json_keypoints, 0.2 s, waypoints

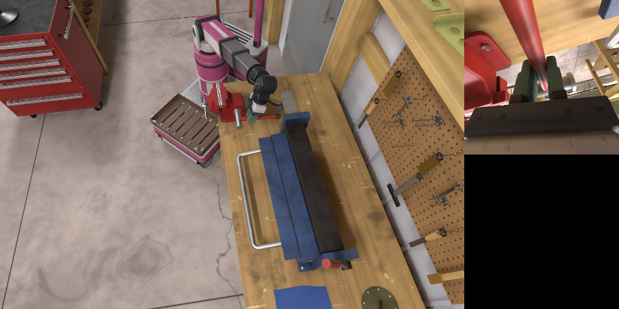R 417 647 139, 32 -12 -94, 71 69 16, 17. Camera 1074 1044 1168, -39 -30 -87, -60 80 -1
{"arm": {"points": [378.5, 661.0, 251.7, 403.9, 634.3, 136.0, 430.1, 659.8, 141.8]}}

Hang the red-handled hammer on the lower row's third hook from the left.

{"arm": {"points": [370.1, 663.6, 271.4, 399.1, 645.5, 156.0, 413.7, 658.8, 159.3]}}
